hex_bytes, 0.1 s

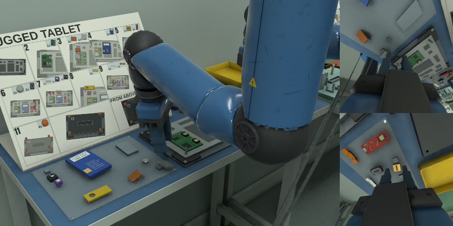R 246 452 1057, 0 100 0, -37 0 93, 34. L -14 436 720, 15 98 13, 25 -17 95, 32. Base. Camera 487, 0 45 89, 100 0 0

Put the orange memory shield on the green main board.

800800800800800800A2B8907307BD7967795DEA99800800800
